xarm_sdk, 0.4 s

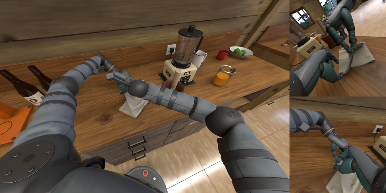R 402 301 106, -11 52 -84, 94 34 9, 0, tips 15 38 126, 17 53 126, 6 45 63, -10 43 56, -22 42 51. L 467 323 51, -12 -23 -97, -29 94 -19, 20, tips 15 -23 125, 15 -71 125, 6 -43 74, -10 -40 66, -22 -39 59. Camera 126 36 489, 59 28 -76, 43 -90 0
right.set_servo_cartesian([402.0, 301.2, 106.3, 174.2, -32.0, 113.0])
right.set_gripper_position(0)
right.move_thumb(15.5, 38.0, 125.6)
right.move_index(17.3, 52.9, 126.1)
right.move_middle(6.3, 44.8, 62.8)
right.move_ring(-9.9, 43.1, 55.8)
right.move_little(-21.8, 41.7, 50.9)
left.set_servo_cartesian([466.8, 323.2, 51.2, -168.9, -10.1, -164.8])
left.set_gripper_position(174)
left.move_thumb(14.9, -22.7, 124.5)
left.move_index(14.8, -71.5, 125.3)
left.move_middle(6.3, -43.2, 74.0)
left.move_ring(-10.1, -40.3, 66.1)
left.move_little(-21.6, -39.3, 59.5)

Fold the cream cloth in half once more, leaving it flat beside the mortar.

right.set_servo_cartesian([401.6, 301.8, 106.3, 174.2, -31.9, 113.0])
right.move_thumb(16.5, 54.3, 119.9)
right.move_index(19.1, 37.9, 120.5)
right.move_middle(6.3, 44.6, 62.5)
right.move_ring(-10.0, 43.3, 55.7)
right.move_little(-21.4, 41.7, 50.8)
left.set_servo_cartesian([456.1, 333.5, 36.5, -165.5, -15.9, -152.5])
left.set_gripper_position(185)
left.move_thumb(14.9, -21.5, 124.5)
left.move_index(14.7, -71.9, 125.3)
left.move_middle(6.3, -43.4, 74.0)
left.move_ring(-10.1, -40.3, 65.6)
left.move_little(-21.4, -39.3, 59.6)
